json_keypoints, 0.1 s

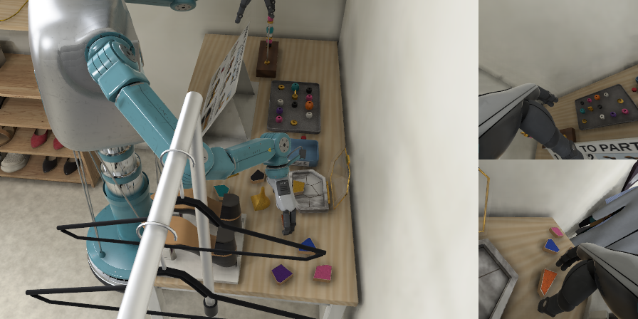R 417 -515 34, 0 0 -100, -15 -99 0, 72, tips 15 3 124, 21 90 126, 4 91 125. L 532 60 345, 0 0 -100, -100 0 0, 96, tips 15 12 123, 21 -106 124, 4 -106 125. Base. Camera 44 -1197 1064, 23 66 -72, 95 -33 0
{"right": {"points": [417.5, -515.4, 153.8, 424.1, -469.6, 33.9, 410.6, -560.7, 33.8], "thumb": [15.2, 3.2, 124.4], "index": [20.7, 90.0, 125.6], "middle": [4.3, 90.6, 125.1]}, "left": {"points": [532.1, 59.8, 464.6, 474.2, 59.9, 344.5, 590.2, 59.9, 344.6], "thumb": [15.2, 12.0, 123.1], "index": [21.2, -105.6, 124.2], "middle": [4.1, -106.2, 125.3]}, "base": [0.0, 0.0, 0.000]}

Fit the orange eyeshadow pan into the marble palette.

{"right": {"points": [418.1, -515.5, 142.5, 424.9, -470.0, 22.5, 411.5, -560.7, 22.4], "thumb": [15.2, 3.3, 124.4], "index": [20.6, 90.2, 125.6], "middle": [4.6, 90.2, 125.1]}, "left": {"points": [532.3, 59.7, 464.4, 474.4, 59.8, 344.4, 590.4, 59.8, 344.5]}, "base": [-0.2, -0.1, 0.000]}
